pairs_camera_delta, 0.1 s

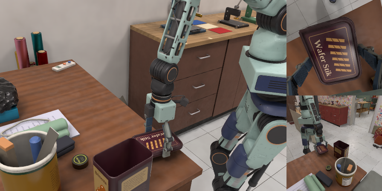R 48 168 949, -5 87 49, 44 46 -77, 121. Camera 1409, 5 -87 -49

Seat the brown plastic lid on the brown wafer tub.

position x=+1 y=-21 z=-12 rotation rx=+0.0 ry=-0.4 rz=-0.2 grip=-9
